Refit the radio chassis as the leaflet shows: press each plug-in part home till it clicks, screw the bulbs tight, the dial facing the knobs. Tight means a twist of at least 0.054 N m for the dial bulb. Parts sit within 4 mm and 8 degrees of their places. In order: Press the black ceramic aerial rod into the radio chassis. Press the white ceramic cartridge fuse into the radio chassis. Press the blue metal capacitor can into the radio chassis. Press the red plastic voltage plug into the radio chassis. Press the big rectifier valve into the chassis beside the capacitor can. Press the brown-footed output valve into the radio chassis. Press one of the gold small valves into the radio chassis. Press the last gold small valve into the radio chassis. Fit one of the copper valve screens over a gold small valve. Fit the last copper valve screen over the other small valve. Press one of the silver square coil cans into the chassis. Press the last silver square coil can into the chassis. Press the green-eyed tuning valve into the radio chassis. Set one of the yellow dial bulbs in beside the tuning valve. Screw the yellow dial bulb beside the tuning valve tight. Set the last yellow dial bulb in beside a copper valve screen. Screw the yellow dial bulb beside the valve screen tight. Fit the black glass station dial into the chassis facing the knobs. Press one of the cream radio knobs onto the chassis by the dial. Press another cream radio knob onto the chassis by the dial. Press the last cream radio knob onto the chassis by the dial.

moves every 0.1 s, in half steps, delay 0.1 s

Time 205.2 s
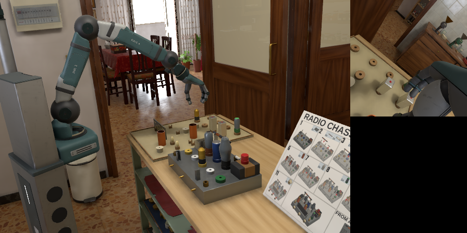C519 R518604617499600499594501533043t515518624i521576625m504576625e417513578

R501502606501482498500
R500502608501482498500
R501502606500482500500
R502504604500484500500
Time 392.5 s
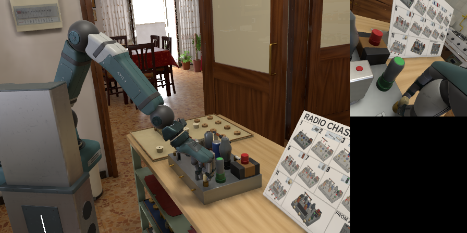C519 R516630482509599513581500442002t514534624i516558625m507545563e429516514

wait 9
R500500500503506497500
R500500500506510494500
R498500501506512494500
R497500499509512495500
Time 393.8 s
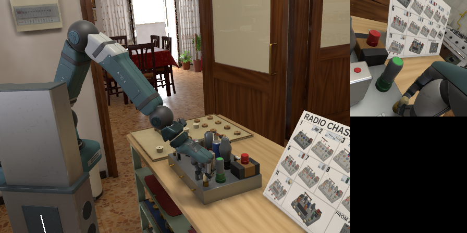C519 R516630482513598515578499438002t513534624i516558625m507545563e429516514

R497500499509512495500
R499500498506512494500
R499500498506512494500
R497500499508512493500
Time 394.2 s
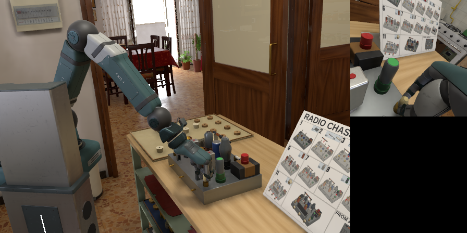C519 R516630482519596519572499431002t513535624i516558625m507545563e428516514

R497500499508512493500
R497500499508512493500t507514495
R497500499506512494500
R497500499505510492500
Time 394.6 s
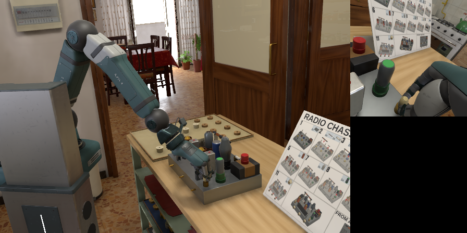C519 R516630482525594522566500425002t513535624i516558625m507545563e428516514

R497500499505510492500
R498500501508512493500
R500500500506508494500
R500500500502506495500t508514496
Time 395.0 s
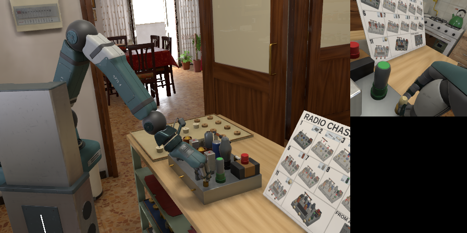C519 R516630482532591524560500420002t513535623i516558625m507545563e428516514

R500500500503504497500
R500500500503504497500
hold
R500500500503504497500
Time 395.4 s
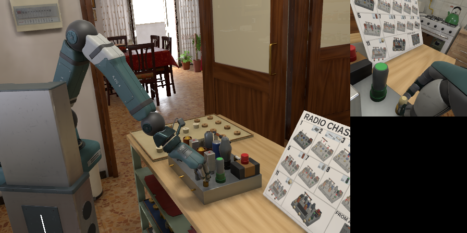C519 R516630482536590525557500418001t513535624i516558625m507545563e428516514

R500500500504506494500
R500500500505508492500
R500500500504506494500
Rt509514495
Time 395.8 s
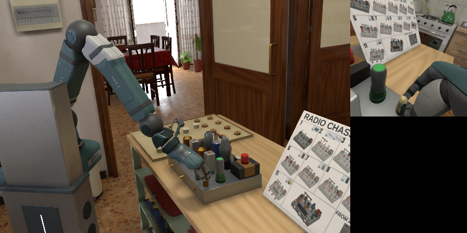C519 R515630482541588525554500416001t513535624i516558625m507545563e428516514

hold
hold
hold
hold
hold
hold
Rt510514496
hold
hold
R503500501
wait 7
R500500500501504497500
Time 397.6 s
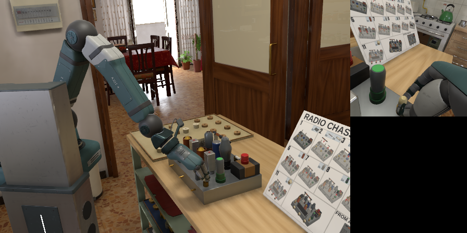C519 R515630482541588526553500415002t515535624i516558625m507545563e428516514

R500500500504506494500
R500500500504508492500
R499500498504508492500
R497500499505508492500
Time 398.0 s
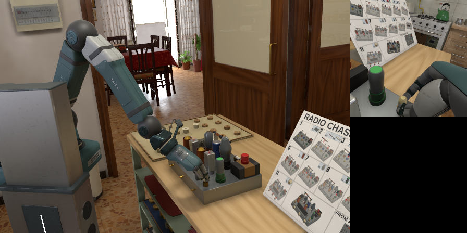C519 R515630482547585526549500413002t515534624i516558625m507545563e428516513

R497500499505508490500
R497500499505508490500
R499500498505508490500
R500500500503506490500
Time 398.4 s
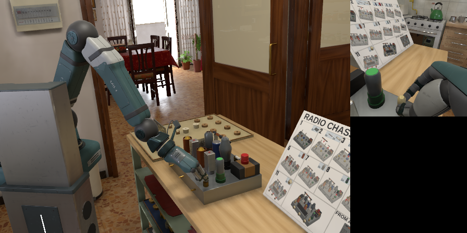C519 R515630481554580526544500410002t516534624i516558625m507545563e429516513

R500500500503506490500
R500500500505506490500
R500500500505506490500
hold
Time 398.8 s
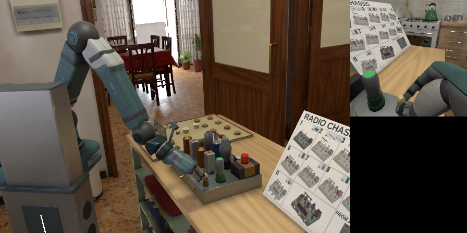C519 R515630481561575526539499408002t516535624i516558625m507545563e430517512

hold
hold
Rt505514495
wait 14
Rt504514495
hold
hold
hold
hold
hold
hold
hold
hold
hold
Rt502507498i501492497
Rt500501500i500499500
Rt500498500i500502500
Rt501496500i500504500
Rt501492500i500509500m500500502
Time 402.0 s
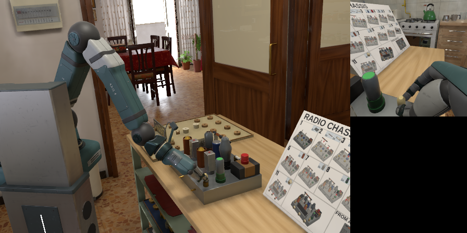C519 R515630481561575525539499408006t515532624i516560625m507545563e430517512

Rt500492500i499509500m500497504
Rt499496500i499506500m500500505
Rm499500506
R502500499498496507500m499500506
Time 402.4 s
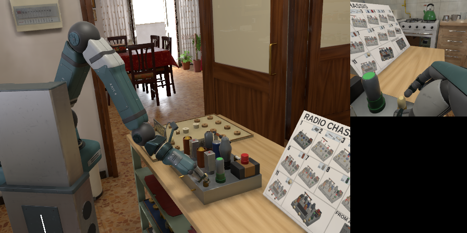C519 R515630481561575525539499408016t515525624i515568625m507544568e430517512

R504498501494488519500m500500505
R506496500488482526500i500499500m500499503
R506494500486478526500m500500502
R506494500487478524500m500500502
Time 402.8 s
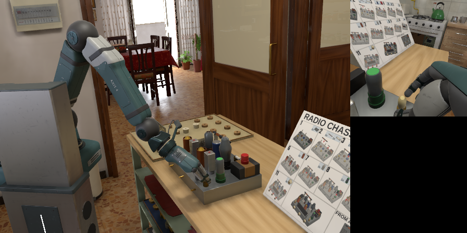C519 R515630481545585526550500413015t515525624i515568625m506543573e428516513

R507496502487478522500
R507498502486476520500
R506498500485476518500
R504498501485476518500
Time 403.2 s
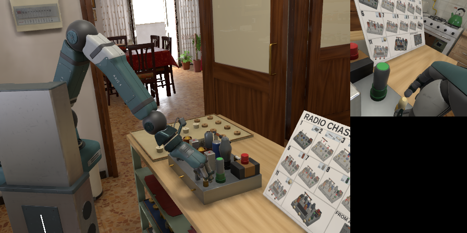C519 R516630481527594523564500423015t515525624i515568625m506543574e428516514

R505498502486476516500
R505498502486476514500
R503498503486474514500
R503498503485474512500
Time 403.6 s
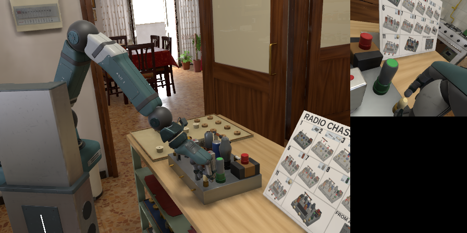C519 R516630481513598516577500437015t515525624i515568625m506543574e429516514

R503500503484474510500
R503500503484474510500
R501500504484474510500
R502498506484474508500
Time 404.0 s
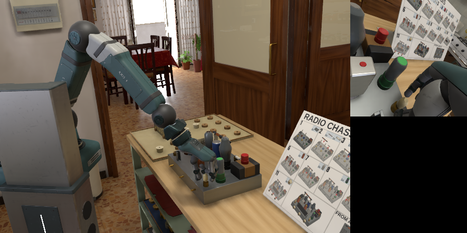C519 R516630482503600505588500453015t515525624i515568625m506543574e430516514

R504498505484474508500
R503500503488480507500
R501500502492490503500
hold
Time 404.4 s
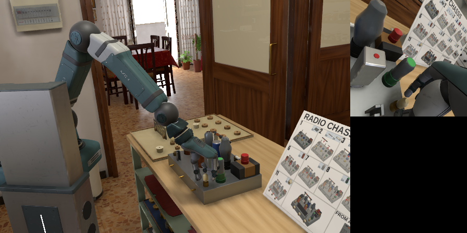C519 R517630482499600496594500466015t515525624i515568625m506543574e430516515

R500500500500500500500
hold
Rt500505500i500495500
hold
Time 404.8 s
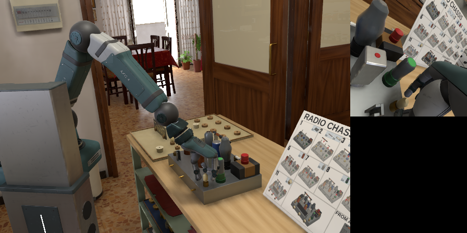C519 R517630482499600496594500466014t515526624i515567625m506543574e430516515

Ri500495500
Rt500504500i500495500
Rt500504500i501495500
Rt500499500i501494500
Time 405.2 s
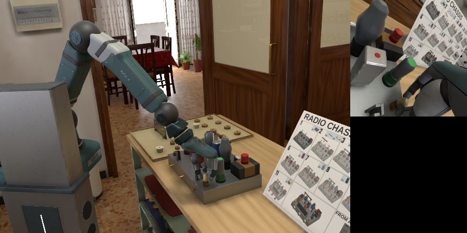C519 R517630482499600496594500466006t515531624i515560626m506543574e430516515

Ri501494500
hold
Rt501510498i501492497m500500499
Rt501516496i502487494m500500497
Rt501514496i502489495
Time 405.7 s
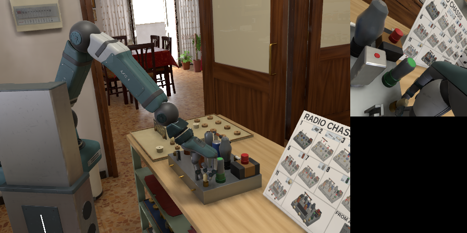C519 R517630482499600496594500466003t515532624i516557625m506543572e430516515

Ri502488495m500500497
Rm500500497
Rt501513496i502486495m500500497
Rm500500497
Rt502514496m500500497
Ri503485494m500500497
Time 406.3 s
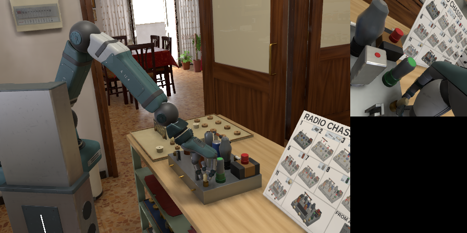C519 R517630482499600496594500466002t515532624i516557625m507544568e430516515

Rt502515495m500500497
Rt502516495m500500497
Ri502484493
R501500502502502499500t501517495i502483493m500501498
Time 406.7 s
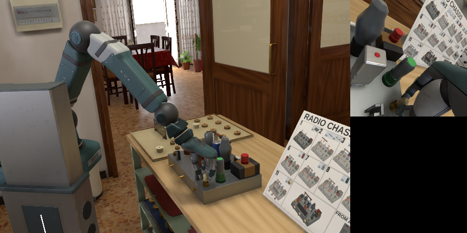C519 R517630482499600496594500466002t515533624i517556625m507544564e430516515

R500500500506508498500t502517494
R500500500508510497500t502518494i503483493m500501499
R500498500508510497500t503519493i504482492
R500498500508512497500t503521493i504480491
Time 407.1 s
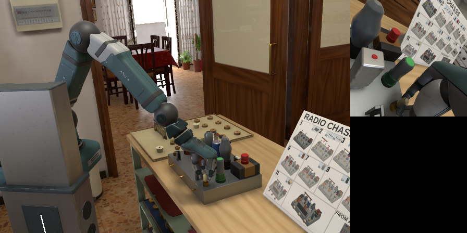C519 R517630482500600500592500461003t514533624i516556625m507545563e430516515

R500498500507512495500t504523491i503478489
R500498500507512495500i501478489
R499498498507512495500t505520493i503481492
R499498498507512495500t506520493
